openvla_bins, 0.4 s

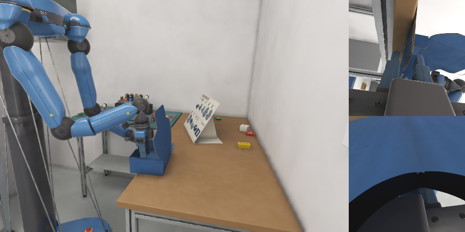R -137 174 971, 5 97 24, -16 24 -96, 30. L -150 175 1317, 72 19 -67, 3 -97 -25, 24. Base. Camera 507, 3 -97 -25

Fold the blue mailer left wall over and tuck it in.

128 128 128 128 128 128 82 138 131 118 128 127 128 68 128 128 128
